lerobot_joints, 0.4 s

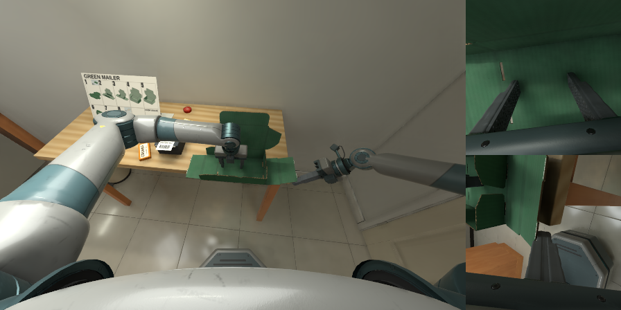R joints 65 73 -98 112 114 -39 20, 461 -283 842, 6 67 -74, -6 -74 -67, 0. L joints 74 18 -98 105 61 -81 87, 555 4 837, 19 -1 -98, -8 -100 0, 80. Torso joints 749. Base. Head 0 52. Camera 127 -2 1468, 62 0 -79, 0 -100 0
{"right_j1.pos": 64.7, "right_j2.pos": 72.8, "right_j3.pos": -97.6, "right_j4.pos": 111.8, "right_j5.pos": 114.1, "right_j6.pos": -38.6, "right_j7.pos": 19.8, "right_grip.pos": 0, "left_j1.pos": 74.4, "left_j2.pos": 18.0, "left_j3.pos": -97.9, "left_j4.pos": 105.3, "left_j5.pos": 60.9, "left_j6.pos": -81.1, "left_j7.pos": 86.7, "left_grip.pos": 62, "t1.pos": 749.4, "forward.pos": 0.0, "left.pos": 0.0, "turn_left.pos": 0.0, "pan.pos": 0.1, "tilt.pos": 52.0}

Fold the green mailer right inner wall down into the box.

{"right_j1.pos": 70.2, "right_j2.pos": 73.1, "right_j3.pos": -96.0, "right_j4.pos": 118.2, "right_j5.pos": 109.6, "right_j6.pos": -41.6, "right_j7.pos": 31.4, "right_grip.pos": 0, "left_j1.pos": 73.8, "left_j2.pos": 15.0, "left_j3.pos": -94.8, "left_j4.pos": 90.7, "left_j5.pos": 78.2, "left_j6.pos": -83.0, "left_j7.pos": 72.3, "left_grip.pos": 62, "t1.pos": 748.7, "forward.pos": 0.1, "left.pos": 0.1, "turn_left.pos": 0.0, "pan.pos": 0.0, "tilt.pos": 52.0}
